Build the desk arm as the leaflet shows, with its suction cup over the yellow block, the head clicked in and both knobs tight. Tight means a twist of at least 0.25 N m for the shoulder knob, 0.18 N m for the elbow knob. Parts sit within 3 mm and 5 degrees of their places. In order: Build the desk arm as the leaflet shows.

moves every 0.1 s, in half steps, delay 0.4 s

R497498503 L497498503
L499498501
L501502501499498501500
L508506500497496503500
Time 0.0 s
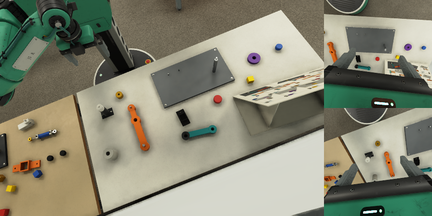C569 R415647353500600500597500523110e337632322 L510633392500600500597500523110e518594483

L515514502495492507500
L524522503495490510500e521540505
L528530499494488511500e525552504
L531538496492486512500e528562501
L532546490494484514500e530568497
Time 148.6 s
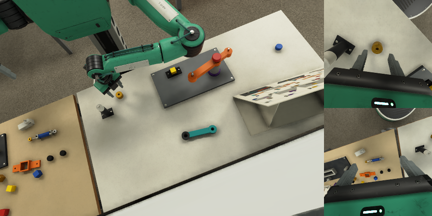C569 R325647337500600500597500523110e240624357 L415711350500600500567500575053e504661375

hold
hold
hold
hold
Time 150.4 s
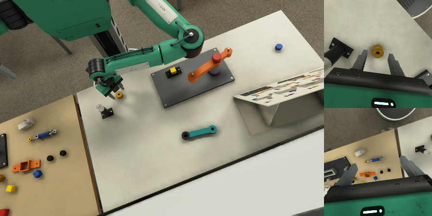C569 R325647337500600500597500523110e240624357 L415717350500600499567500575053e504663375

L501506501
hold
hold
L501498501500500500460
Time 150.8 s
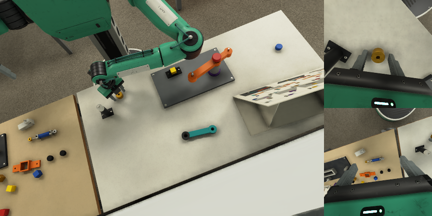C569 R325647337500600500597500523110e240624357 L414722350500600500567500575053e503666376

L501498501500500500460
L501500501500500500460
L501500501500500500467
hold
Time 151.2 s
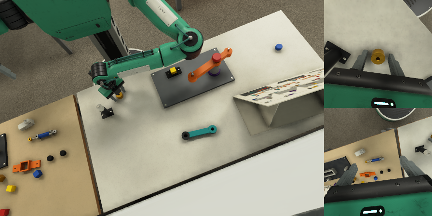C569 R325647337500600500597500523110e240624357 L414722350500600499567500575052e503666376

hold
L501494501
L501490501
L500482503
L500474503
L501464501
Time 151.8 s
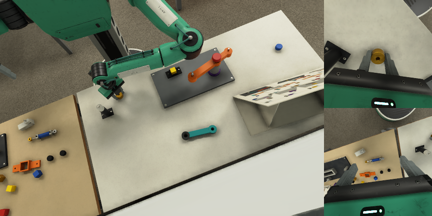C569 R325647337500600500597500523110e240624357 L414722349500600500567500575033e503666376

L500454500
L501446501
L501436504
L504430504e503460494
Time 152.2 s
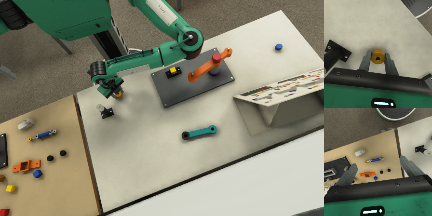C569 R325647337500600500597500523110e240624357 L414718349501600500567500575033e503664375

L511422503500502500500e506450497
L529422509500506500500
L549428515500512500500
L571446522500518500500
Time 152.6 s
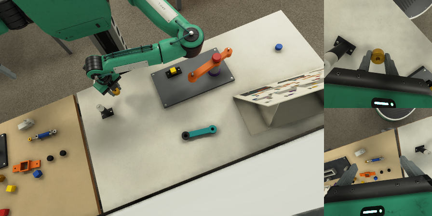C569 R325647337500600500597500523110e240624357 L414707350500600500567500575033e504657374

L585464528500524500500
L593476529500528500500
L593478529501528499500
L593480532501528499500
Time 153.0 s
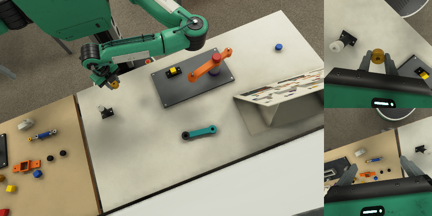C569 R325647337500600500597500523110e240624357 L422692351500600499571500570033e511649380

L592482530500528500500
L592482530500530500500
L591482529501530499500
L591480529501528499500
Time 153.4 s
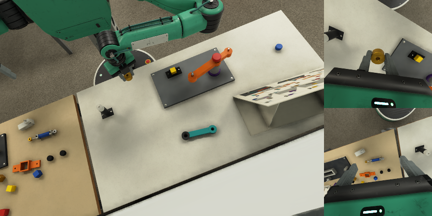C569 R325647337500600500597500523110e240624357 L441687357500600500584500555033e525647399

L593478529499528499500e529484601
L593480529499528499500e522484604
L595482530500530500500
L598482530501530499500
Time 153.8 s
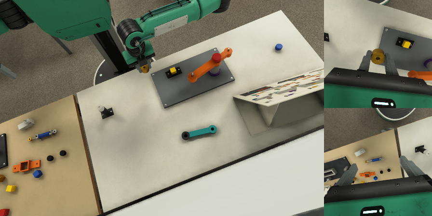C569 R325647337500600500597500523110e240624357 L460683363500600500593500536033e534646420

L596486529501530499500
L595490525500528497500
L595492522499528499500
L598494522499530499500
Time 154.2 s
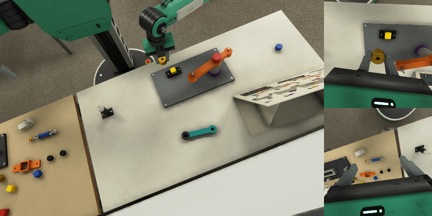C569 R325646337500600500597500523110e240624357 L480679369499600499599501515033e538644442

L597494520500530500500
L595496519501530499500
L594498520500528497500
L594498520499530499500
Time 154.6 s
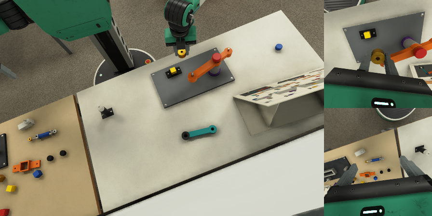C569 R325647337500600500597500523110e240624357 L500678374500600499600500494033e537643459

L592496522499530499500
L587496521501528499500
L578496521501526499500
L569504516499524499500
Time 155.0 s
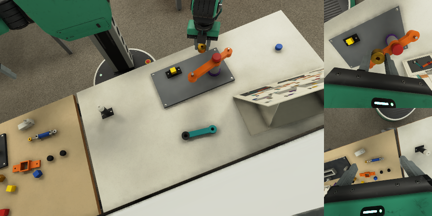C569 R325647337500600500597500523110e241624357 L521678378500600500596500473033e536642469

L556516514499518499500
L536530510499512499500
L518536505
L506532503
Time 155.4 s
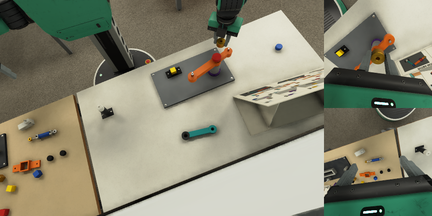C569 R325647337500600500597500523110e241624357 L539678382499600500589500455033e535641474

L500524503501502499500
L499514501
L497510500500500500500
hold
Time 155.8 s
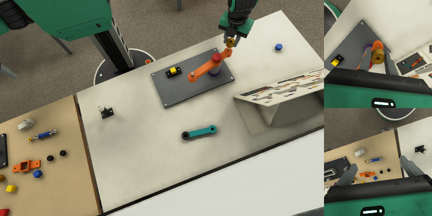C569 R325647337500600500597500523110e241624357 L546684383500600499585500448033e534641475

hold
hold
hold
hold
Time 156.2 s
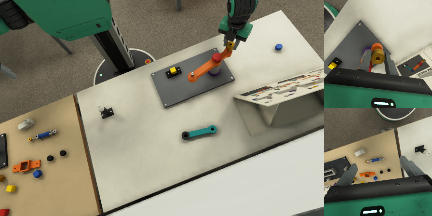C569 R325647337500600500597500523110e241624357 L546688383500600500585500448033e534641476

L494496503
hold
L496496501
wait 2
L497496500
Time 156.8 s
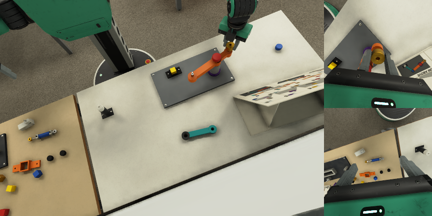C569 R325647337500600500597500523110e241624357 L546688384500600500585500448033e534641476

L496496498500502500500
L496498498
L496500498
L497502500
L497502500
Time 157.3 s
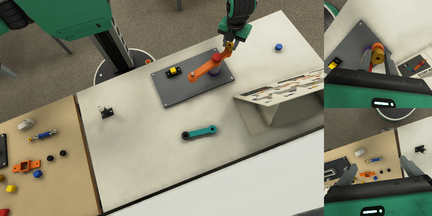C569 R325647337500600500597500523110e241624357 L546688383500600500585500447033e534641475

hold
L499500501
L499502501
L499504501
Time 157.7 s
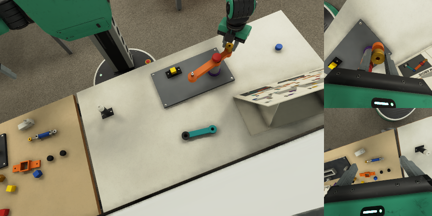C569 R325647337500600500597500523110e241624357 L545689383500600500585500447033e534641475

L499508501
L499498501
hold
hold
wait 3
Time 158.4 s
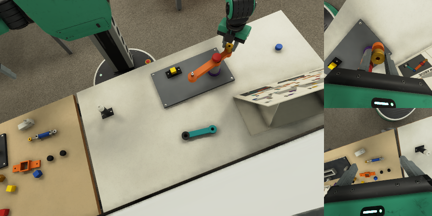C569 R325647337500600500597500523110e241624357 L545689383500600500585500447033e534641475

L498498504
hold
L500496506
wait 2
L499496501
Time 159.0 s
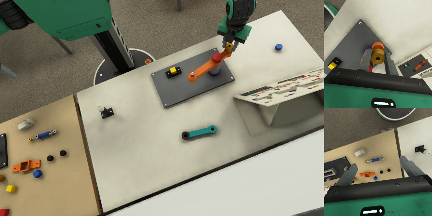C569 R325647337500600500597500523110e241624357 L545689383500600500585500447033e534641475

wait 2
L499498501
L499500501
L499500501
L499500501
L499500501
L499502501
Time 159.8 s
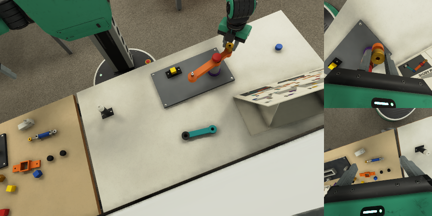C569 R325647337500600500597500523110e241624357 L546689383500600500585500447033e534641476

hold
L499500501
L499500501
L499502501
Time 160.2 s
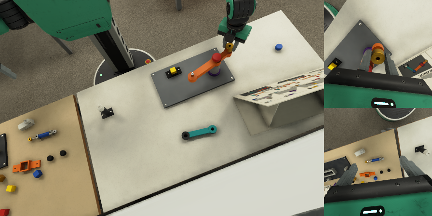C569 R325647337500600500597500523110e241624357 L546690383500600500585500447033e534641476

L499502501
L499504501
L499504501
L499504501
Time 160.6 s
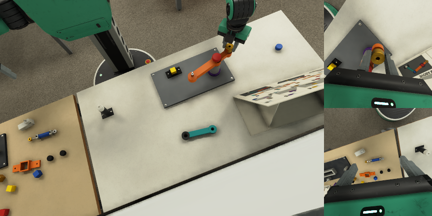C569 R325647337500600500597500523110e241624357 L546691383500600500585500447033e534641476

L499504501
L499502501
L499502501
L500502500
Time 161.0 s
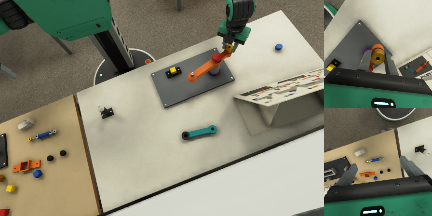C569 R325647337500600500597500523110e241624357 L546692383500600500585500447033e534641476

L500502500
L499504501
L499498501
hold
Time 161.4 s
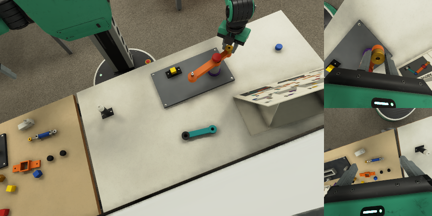C569 R325647337500600500597500523110e241624357 L546693383500600500585500447033e534641476

hold
hold
hold
hold
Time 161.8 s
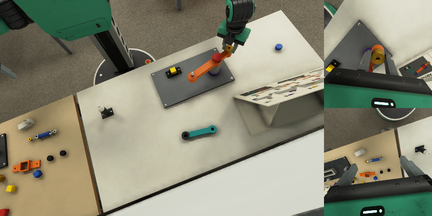C569 R325647337500600500597500523110e241624357 L546693383500600500585500447033e534641476

L499498501500500500515
hold
hold
L499498501
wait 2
L499494501
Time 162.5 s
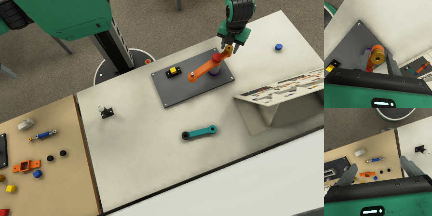C569 R325647337500600500597500523110e241624357 L546693383500600500585500447048e534641476

L499488501
L499476501
L500466503
L500456503
L499446499500502500500
L491440481500506500500
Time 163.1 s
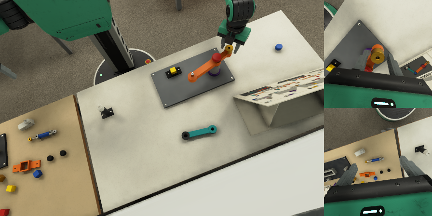C569 R325647337500600500597500523110e241624357 L546691383500600500585500447048e534641476

L482442462500510500500
L472464439500514500500
L464486422499518499500
L462498413499522499500
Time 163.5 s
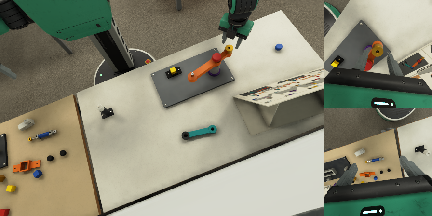C569 R325646337500600500597500523110e241624357 L546681382500600500584500445048e535641473

L459498413501524499500
L460498414500522500500
L461498412499522499500e499506406
L461500412499522499500
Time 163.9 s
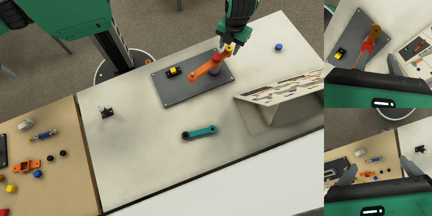C569 R325647337500600500597500523110e241624357 L539676366500600499576500435048e538644457

L458500411500522500500
L458502411500520500500
L459500410499522499500
L461498412499522499500
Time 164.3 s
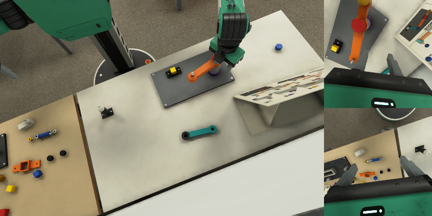C569 R325647337500600500597500523110e241624357 L531676348500600500564500424048e537646437

L459500410499522499500
L461506409499522499500
L465516413499522501497
L470534422499522501497
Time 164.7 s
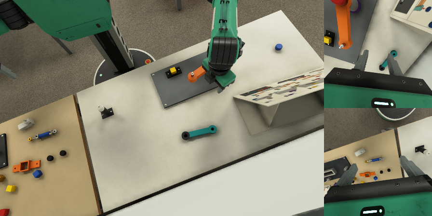C569 R325647337500600500597500523110e240624357 L523677329500600500552500414048e533648418

L477554432499522499497e466512442
L484574450499520499500e474520459
L489584464499520499500
L495590477499516499500
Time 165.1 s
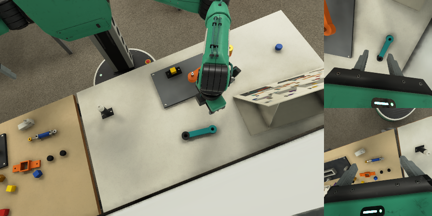C569 R325647337500600500597500523110e240624357 L516681310499600500537500407045e526649400

L497582484497512500500
L499574493499508501500
L499560499
L499544501
